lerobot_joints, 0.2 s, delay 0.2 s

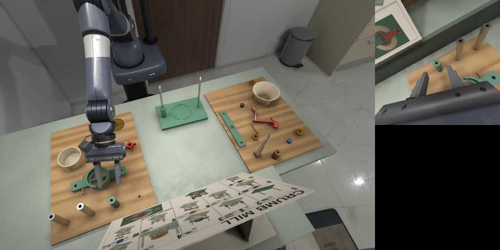R joints 17 52 70 1 11 -1, 733 -204 941, 70 -21 -68, -29 -96 0, 46. Torso joints 495. Base. Camera 1039 -62 1582, -53 22 -82, 38 93 0
{"j1.pos": 16.9, "j2.pos": 52.1, "j3.pos": 69.8, "j4.pos": 0.7, "j5.pos": 11.0, "j6.pos": -0.8, "grip.pos": 42, "t1.pos": 494.6, "forward.pos": 0.0, "left.pos": 0.0, "turn_left.pos": 0.0}

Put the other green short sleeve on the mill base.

{"j1.pos": 16.8, "j2.pos": 58.3, "j3.pos": 62.6, "j4.pos": -0.8, "j5.pos": 12.0, "j6.pos": 0.5, "grip.pos": 39, "t1.pos": 494.7, "forward.pos": 0.1, "left.pos": -0.1, "turn_left.pos": 0.0}
